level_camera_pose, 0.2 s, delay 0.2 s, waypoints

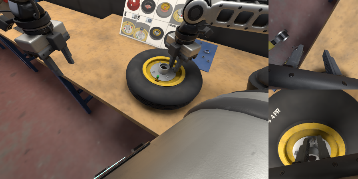R 165 321 349, 0 100 0, 50 0 -86, 20. L -234 256 283, 0 100 0, 30 0 95, 50. Base. Head -32 54. Camera 408, 0 81 59, 100 0 0
R541580337500600500550500414020 L441564321500600500530500595050 B500500500 E500500

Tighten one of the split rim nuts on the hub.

R541580337500600500600500491017
